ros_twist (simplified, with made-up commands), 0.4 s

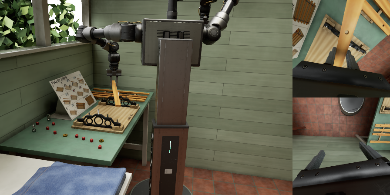R 429 -317 563, 0 0 -100, 0 100 0, 110. L 366 368 181, 0 1 -100, 12 -99 -1, 31. Base. Camera -1454 262 642, 95 -8 -30, -7 -100 3

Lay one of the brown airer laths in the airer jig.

right_twist: {linear: {x: 0.000, y: 0.000, z: 0.000}, angular: {x: 0.00, y: 0.00, z: 0.00}}
right_gripper: {position: 0.110}
left_twist: {linear: {x: -0.097, y: -0.039, z: -0.060}, angular: {x: -0.01, y: 0.02, z: -0.74}}
left_gripper: {position: 0.000}
cmd_vel: {linear: {x: 0.000, y: 0.000}, angular: {z: 0.000}}
